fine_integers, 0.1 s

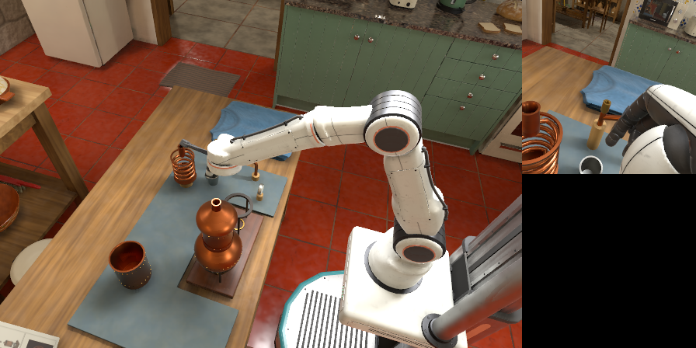R 679 -167 135, 33 -8 -94, -6 -100 6, 36, tips 21 27 176, 21 106 178, 9 62 105, -14 57 93, -30 55 84. Base. Camera 376 557 998, 12 -65 -75, -96 -27 7
67903,-16708,13483,30265,-798,5103,3618,2120,2663,17641,2119,10624,17821,908,6199,10528,-1393,5730,9343,-3011,5545,8416,0,0,0

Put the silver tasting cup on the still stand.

68574,-18313,11172,30039,-2822,5204,3659,2119,2651,17642,2109,10639,17819,892,6195,10501,-1397,5732,9333,-3034,5529,8347,-26,-13,-3
